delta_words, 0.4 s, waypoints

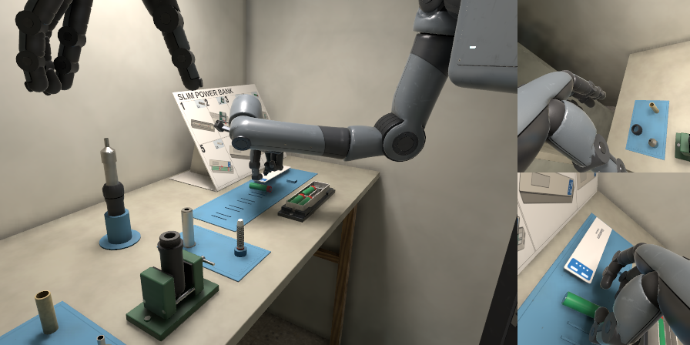R 19 317 873, 0 100 0, 59 0 81, 13, tips 17 26 108, 26 67 109, 6 44 75, -13 41 67. L -122 17 316, 0 100 0, 99 0 15, 96, tips 17 13 122, 29 -106 123, 6 -107 125, -18 -107 121. Base. Camera 1159, 0 33 95, 100 -1 0

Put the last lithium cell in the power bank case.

R left 1 down 4 away 1 cw 3 open 1t500500500i500500500m500500500r500500500 L right 1 B500500500
